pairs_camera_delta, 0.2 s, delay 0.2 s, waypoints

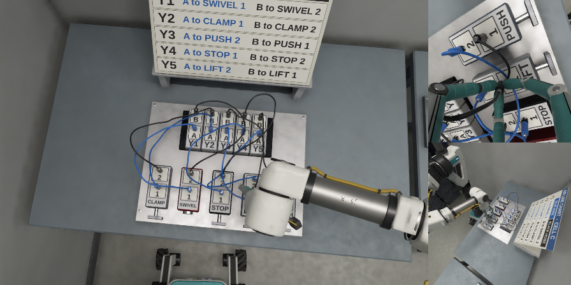R 117 140 992, 5 3 100, -87 49 3, 7, tips 0 -10 198, 10 6 199, -7 3 197. Base. Camera 1083, -1 -24 -97

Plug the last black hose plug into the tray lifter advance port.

position x=-9 y=-1 z=+1 rotation rx=+0.0 ry=-0.3 rz=+0.1 grip=-7 thumb thumb_x=+0 thumb_y=+8 thumb_z=-3 index index_x=-14 index_y=-9 index_z=-6 middle middle_x=+13 middle_y=-6 middle_z=-5 | base forward=+0 left=+0 turn_left=+0.0
